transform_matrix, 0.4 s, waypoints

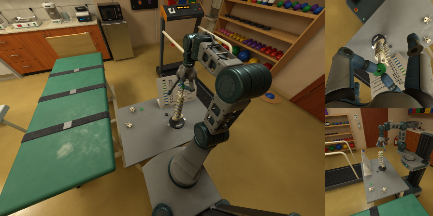R 439 -179 403, 0 0 -100, 100 6 0, 19, tips 0 -19 127, 103 0 153, 0 20 127, -102 0 154. Base. Head -22 52. Camera 10 135 855, 58 -23 -78, -37 -93 0
matrix: -0.058 0.998 0.001 0.439 0.998 0.058 0.000 -0.179 0.000 0.001 -1.000 0.403; gripper: 0.019; thumb: 0.000 -0.019 0.127; index: 0.103 0.000 0.153; middle: 0.000 0.020 0.127; ring: -0.102 0.000 0.154
base: 0.000 0.000 0.000
head: -0.380 0.899

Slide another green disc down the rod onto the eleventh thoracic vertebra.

matrix: -0.066 0.998 0.002 0.441 0.998 0.066 -0.001 -0.180 -0.001 0.002 -1.000 0.403; gripper: 0.016; thumb: 0.000 -0.018 0.126; index: 0.102 0.000 0.154; middle: 0.000 0.017 0.125
